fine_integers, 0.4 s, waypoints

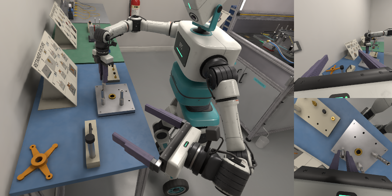R 520 -116 103, 1 0 -100, -62 79 -1, 22. L 396 435 344, 73 -68 -7, -68 -73 2, 128. Base. Camera 446 761 709, -17 -75 -64, -99 13 11
51965,-11597,10322,-10277,29643,-97,2241,39629,43507,34358,18570,-7061,17167,12800,0,0,0

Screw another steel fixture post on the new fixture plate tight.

51959,-11582,10324,-2543,31276,-10,41,39626,43501,34358,18579,-7042,17189,12800,4,-3,-1
